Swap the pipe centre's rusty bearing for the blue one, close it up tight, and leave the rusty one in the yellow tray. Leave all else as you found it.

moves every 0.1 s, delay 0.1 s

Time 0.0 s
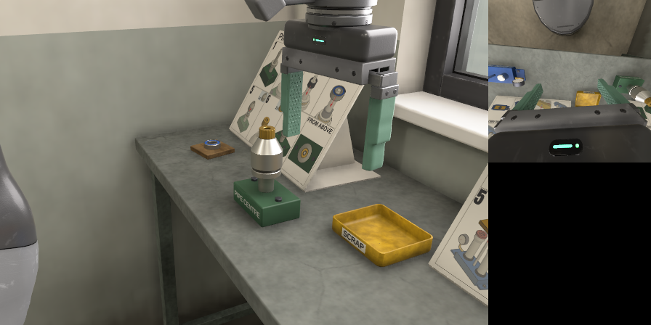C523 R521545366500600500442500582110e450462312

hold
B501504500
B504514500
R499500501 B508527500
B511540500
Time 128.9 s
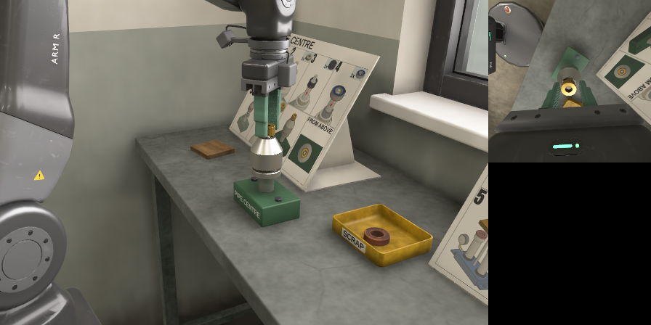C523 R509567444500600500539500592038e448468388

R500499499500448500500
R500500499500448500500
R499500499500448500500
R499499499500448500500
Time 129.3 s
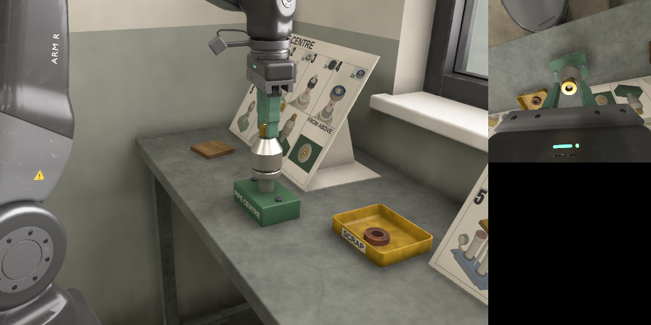C523 R509568443500600500464500593038e448468388

R499499499500448500500
R500500499500449500500
R500500499500449500500
R499499499500448500500
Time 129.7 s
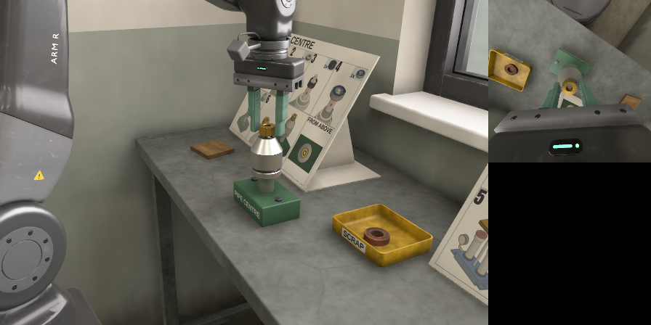C523 R509568443500600500410500543038e448468388

R499499499500448500500
R499499499500448500500
R500500499500448500500
R500500499500448500500
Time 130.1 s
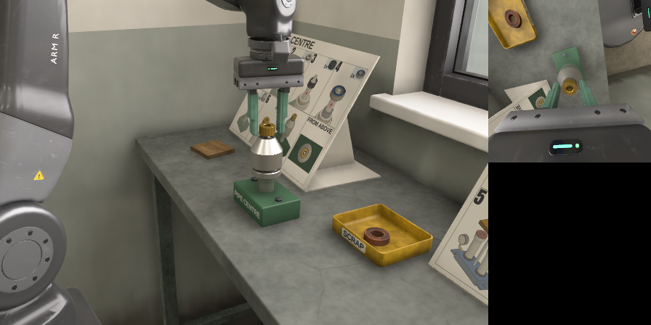C523 R509567443500600500405500468038e448468387

R500500499500448500500
R500499499500448500500
R500499499500448500500
R499499499500448500500
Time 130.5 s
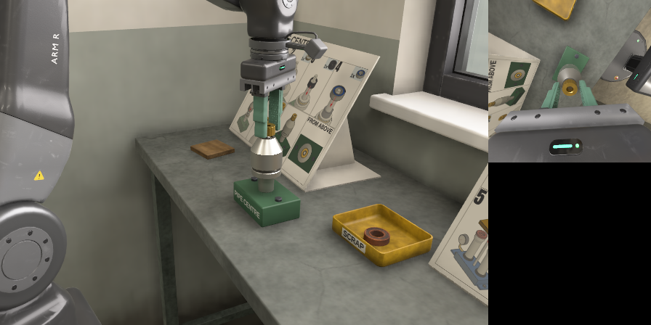C523 R509567443500600500454500411038e448468388

R499499499500448500500
R499499499500450500500
R500500500500456500500
R499500500501464500500
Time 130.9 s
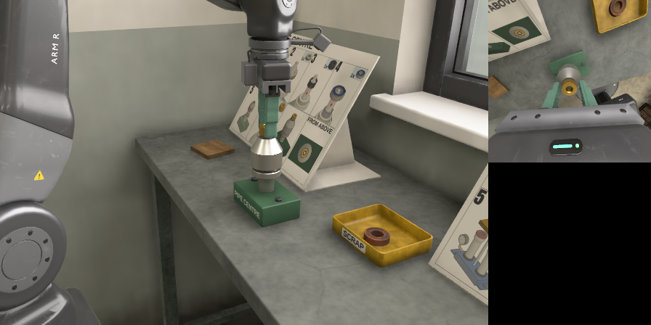C523 R509567443500600499526499403038e448468388

R499499500501472500500
R499499499500479500500
R500499499500486500500
R500500499500491500500
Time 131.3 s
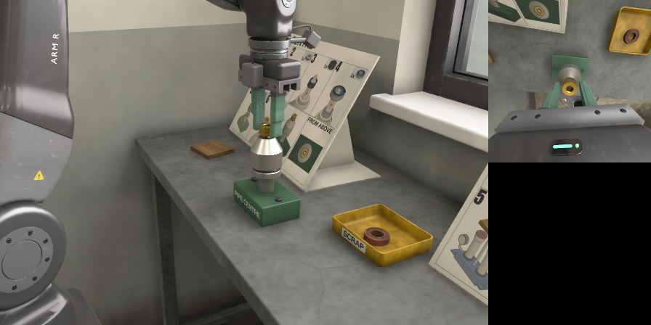C523 R509567443500600500561500420038e448468388

hold
R499500500500499500500
hold
R499499499500500500462
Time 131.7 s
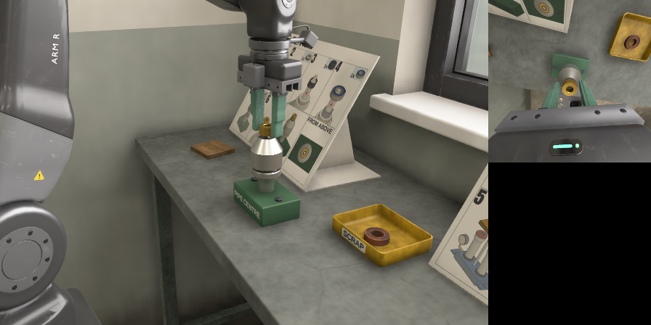C523 R509568443500600500565500424038e448468388

R500499499
hold
hold
hold
hold
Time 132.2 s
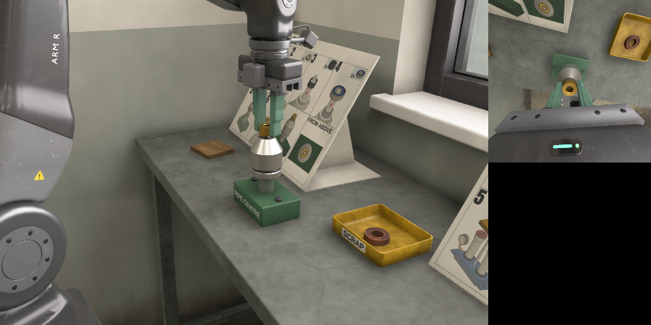C523 R509567443500600500565500424028e448468388

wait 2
R499500499500503500500
R499500499500506500500
R499500499500512500500
R499500499500517500500
R499500499500524500500
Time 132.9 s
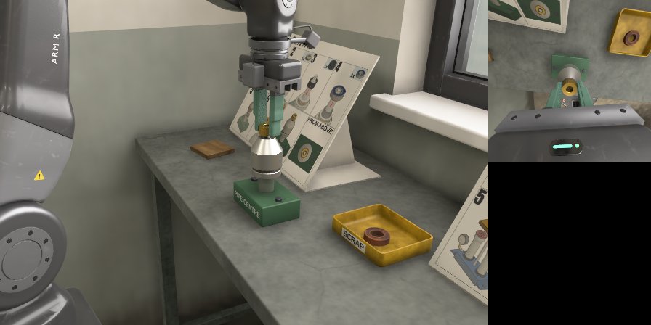C523 R509567443500600500558500418028e448468388

R499500499500531500500
R499500499500538500500
R500500499500542500500
R500500499500544500500
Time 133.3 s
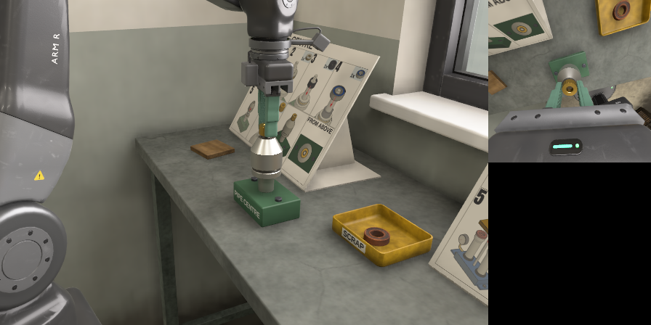C523 R509567443500600500509500400028e448468388

R499500500500545499500
R499500500500545499500
R499500500500545500500
R499500500500545500500
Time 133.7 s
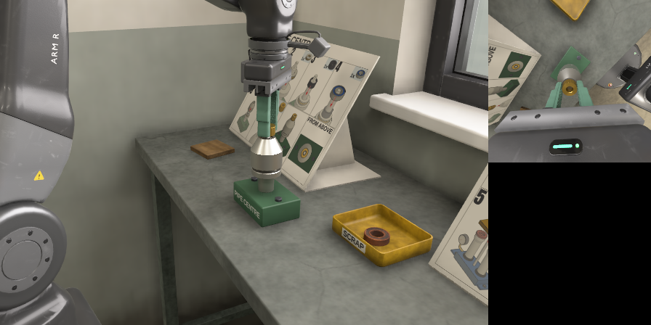C523 R509568443500600500453500412028e448468387

R500500500500545500500
R500500500500545500500
R500500500500545500500
R500500501500545500500
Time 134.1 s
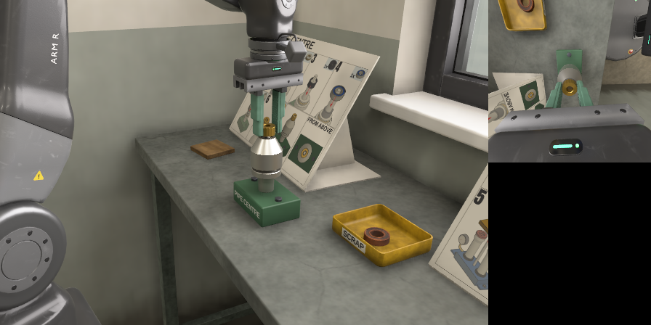C523 R509568443500600500409500459028e448468388

R500500501500545500500
R500500501500545500500
R500500501500545500500
R500500501500545500500
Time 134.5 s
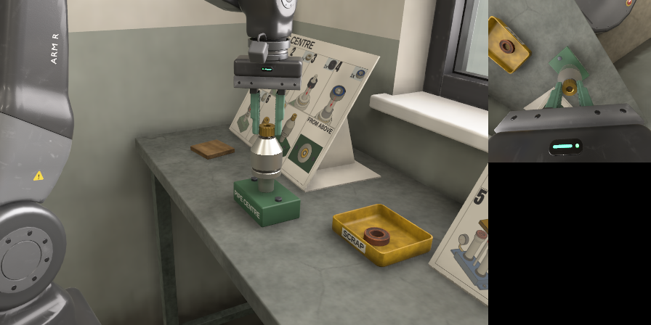C523 R509568443500600500403500524028e448468388

R501500500500545500500
R501500500500545500500
R501500500500545500500
R501499500500545500500
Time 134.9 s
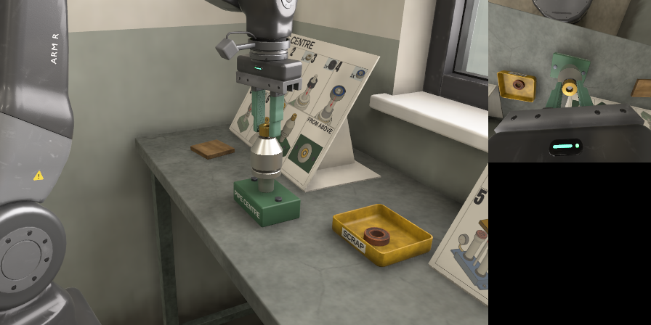C523 R509568443500600500445500583028e448468388

R501499500500545499500
R501499500500545499500
R501499500500545500500
R501499500500545500500
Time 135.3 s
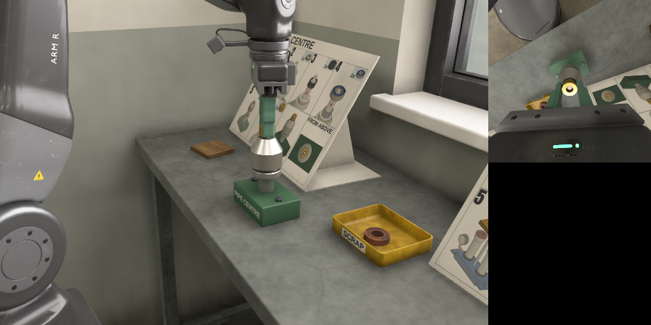C523 R509568443499600500508500600028e448468388

R501499500500545499500
R501499500500545499500
R501499499500545500500
R501499499500545500500
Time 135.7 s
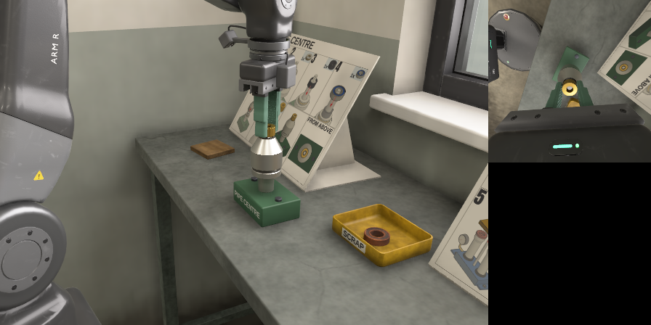C523 R509568443500600500561500579028e448468388

R501499499500545499500
R500499499500545500500
R500499499500544500500
R500499499499540500500
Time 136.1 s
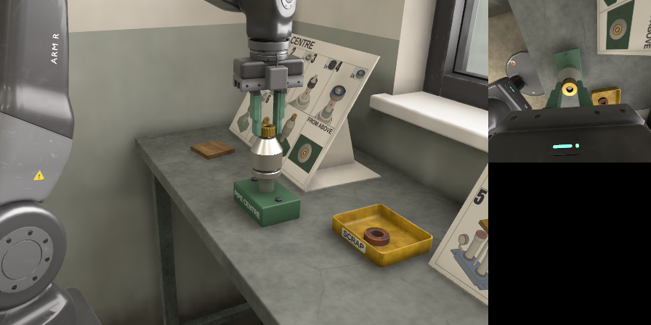C523 R509568443500600500597500524028e448468388

R500499499500535500500
R500499499500527500500
R500499499500521500500
R500499499500515500500
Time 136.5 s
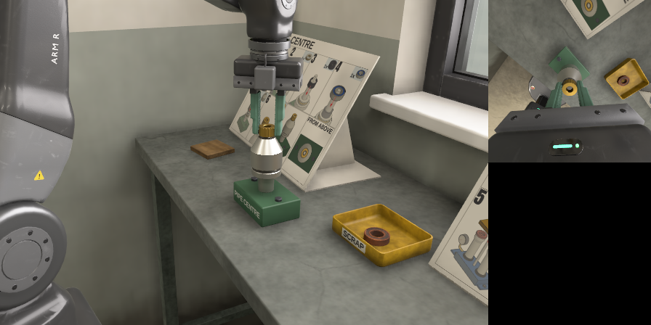C523 R509568443500600500595500470028e448468388

R500500500500509500500
R500500500500504500500
hold
hold
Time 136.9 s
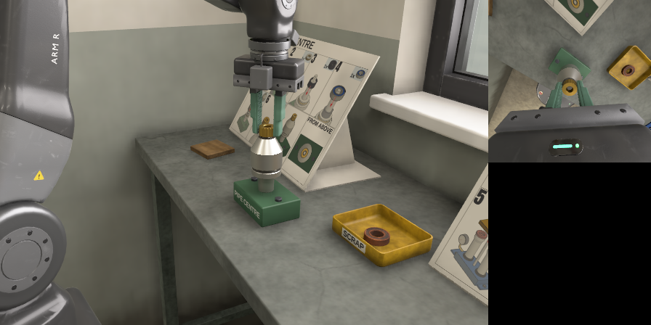C523 R509568443500600500591500459028e448468388

R500500500500500500514
R500500500500500500510
hold
hold
R499499499500499500500
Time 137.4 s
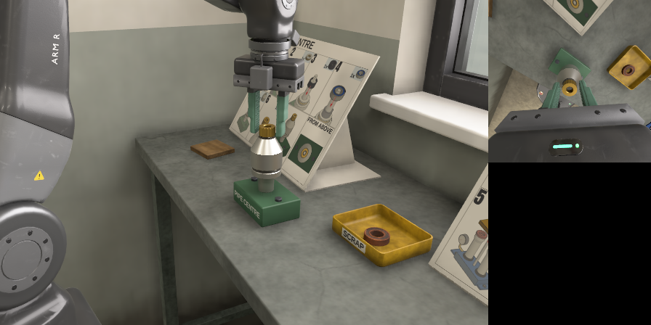C523 R510568443500600500591500458038e448468388

R499499499500497500500
R499499499500494500500
R499499499500488500500
R499499499500482500500
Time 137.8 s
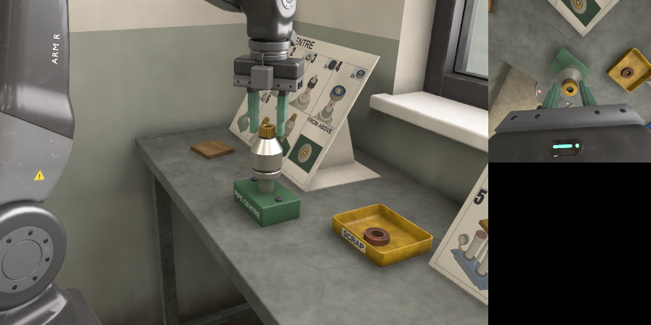C523 R509568443500600500595500468038e448468388

R500499499500476500500
R500500499500469500500
R500500499500460500500
R499500500500452500500
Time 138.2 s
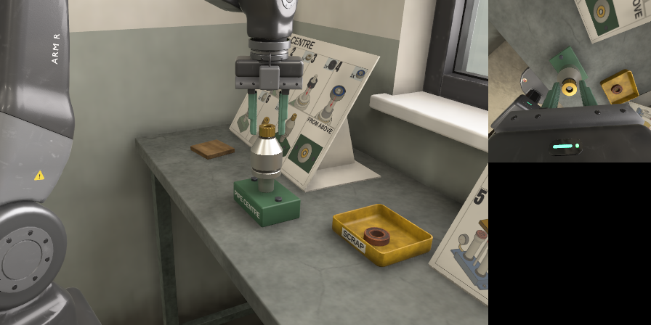C523 R509568443500600500600500504038e448468388

R499499500500449500500
R500499499500448500500
R500499499500448500500
R500500499500448500500
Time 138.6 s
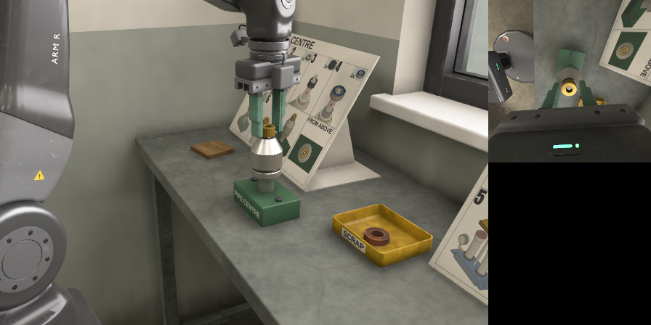C523 R509568444500600500563500577038e448468388

R500500499500448500500
R500500499500448500500
R499499499500449500500
R499499499500449500500
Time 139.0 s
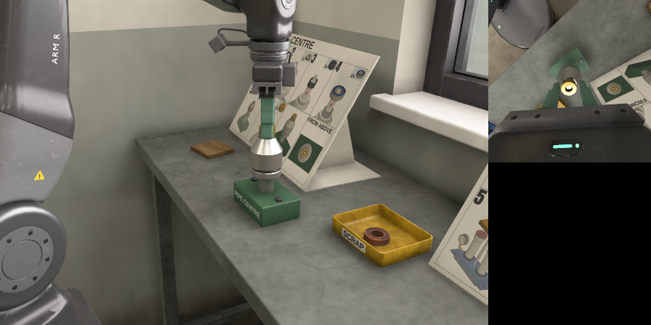C523 R509568444500600500501500600038e448468388

R499499499500448501500
R499500499500448501500
R499500499500448500500
R499499499500448500500
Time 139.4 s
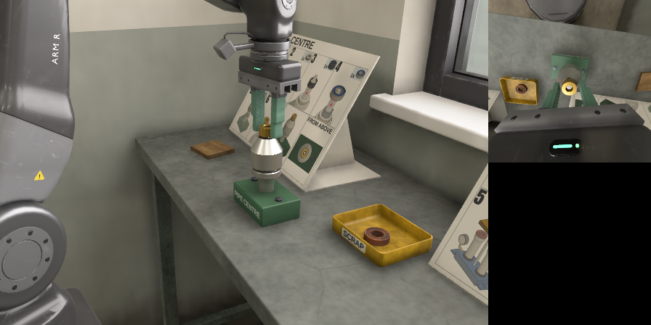C523 R509568443499600500432500573038e448468388

R500499499500448500500
R500499499500448500500
R500499499500448500500
R500499499500448500500
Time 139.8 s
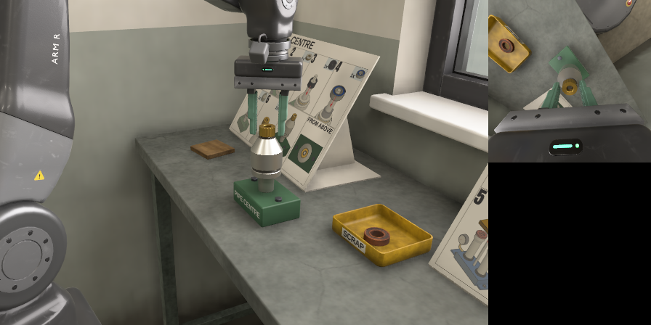C523 R509568443500600500400500506038e448468388

R500500499500448500500
R500500500501448500500
R499500500501448500500
R499499499500449500500
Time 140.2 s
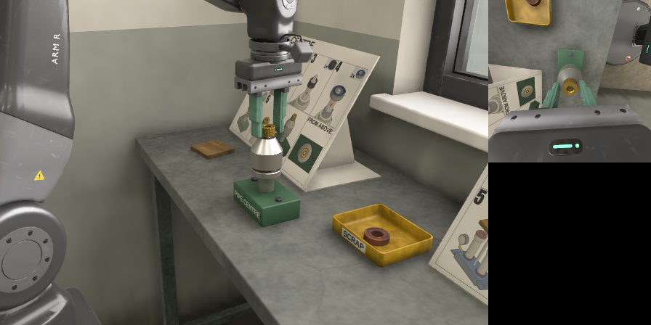C523 R509568443500600500424500435038e448468388

R499499499500449500500
R499499500500448500500
R500499500500448500500
R500499499500449500500
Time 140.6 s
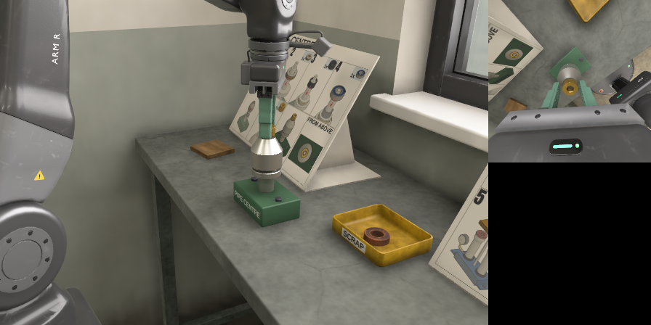C523 R509568443500600500490500400038e448468388

R500499499501456500500
R499499499501464500500
R499499499500472500500
R499499499500479500500
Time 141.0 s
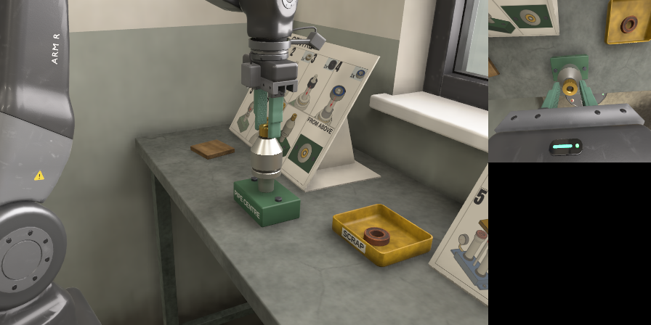C523 R509568443500600500549500413038e448468388

R500500499500486500500
R500500499500491500500
hold
hold
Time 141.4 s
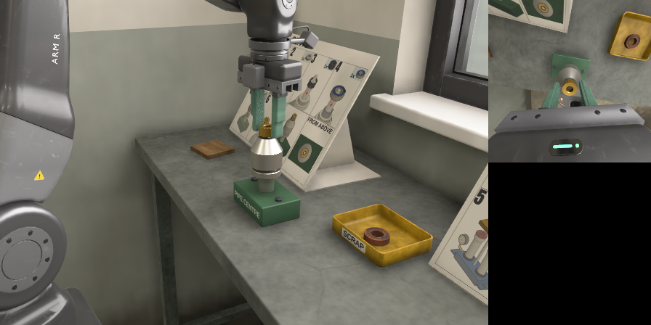C523 R509568443500600500565500424038e448468388

hold
R499499499500499500462
hold
hold
hold
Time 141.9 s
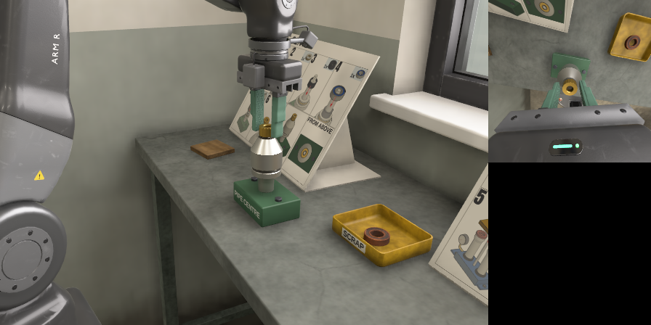C523 R509568443500600500565500424038e448468388

hold
hold
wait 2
R500500500501503500500
R500500500501507500500
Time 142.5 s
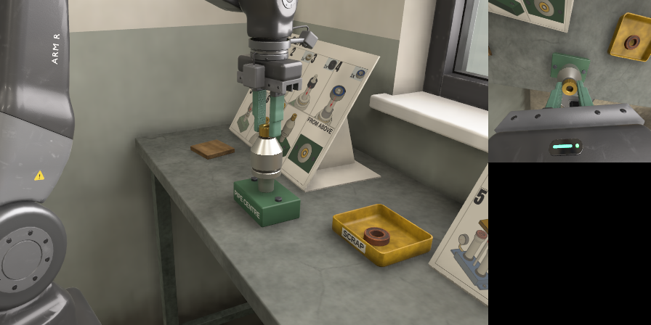C523 R509568443500600500564500423028e448468388

R500500500500512499500
R500500500500518500500
R500501500500525500500
R500501500500531499500
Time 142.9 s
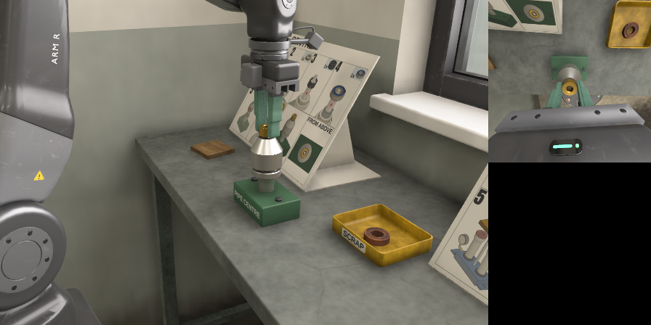C523 R509568443500600500543500410028e448468388

R500501500500537500500
R500501500500542500500
R500501500500545499500
R500501500500546499500
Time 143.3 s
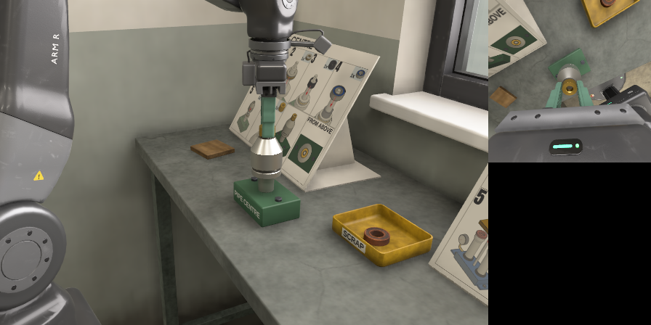C523 R509568443500600500485500401028e448468388

R500501500500545500500
R500501500500545500500
R500501500500545500500
R500501500500546500500
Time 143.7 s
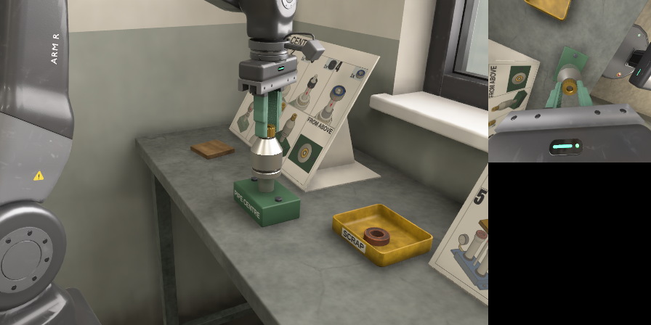C523 R509568443500600500433500425028e448468388

R500500500500546500500
R500500500500545500500
R500500500500545500500
R500500500500545500500
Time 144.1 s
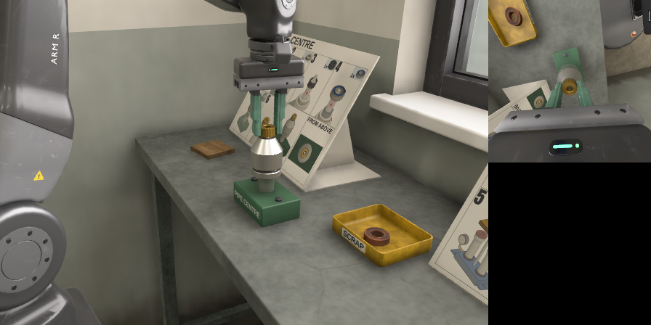C523 R509568443500600500400500490028e448468388

R500500500500546500500
R500500500500546500500
R500500500500545500500
R500500500500545500500
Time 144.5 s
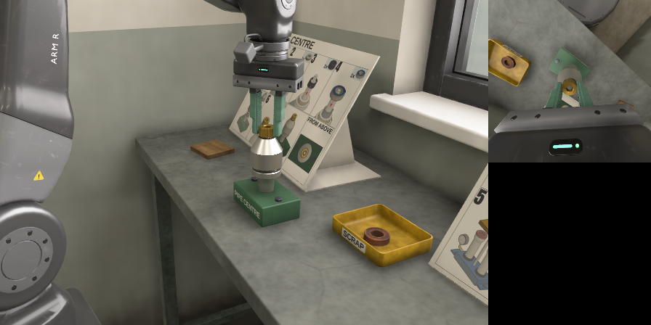C523 R509568443500600500412500547028e448468388

R500500500500545500500
R500500500500545500500
R500500500500546500500
R500500500500546500500
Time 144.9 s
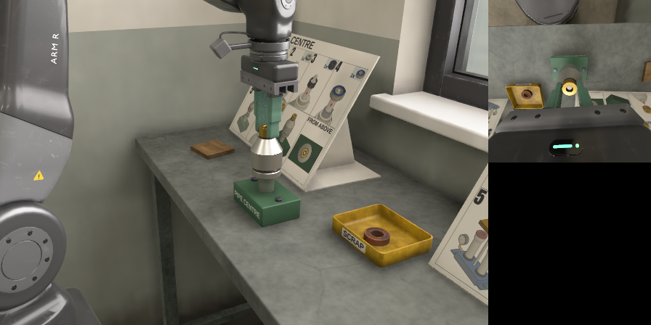C523 R509568443500600500459500591028e448468388

R500500500500545500500
R500500500500545500500
R500500500500546500500
R500500500500546500500
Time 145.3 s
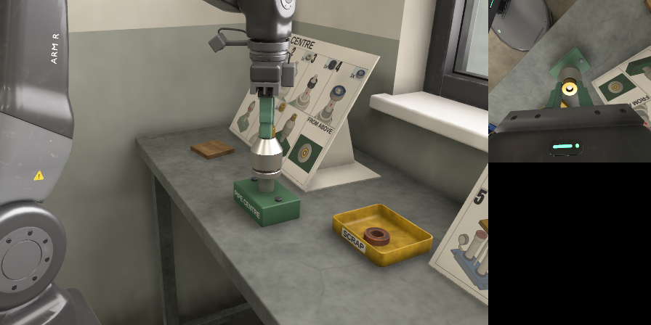C523 R509568443500600500524500597028e448468388

R500500500500545500500
R500500500500545500500
R500500500500545500500
R500499500500545500500
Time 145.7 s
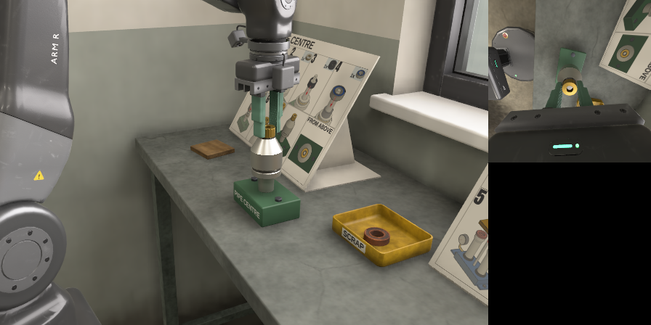C523 R509568443500600500579500561028e448468388

R500499500500545500500
R500499500500544500500
R500499500500540500500
R500499500500535500500
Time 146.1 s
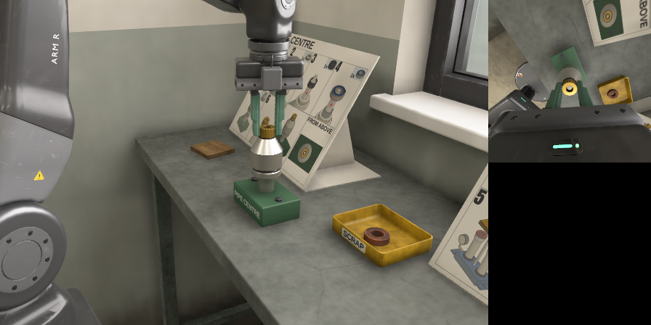C523 R509568443500600500600500494028e448468388

R500499500500528500500
R500499500500521500500
R500500500500514500500
R500500500500509500500
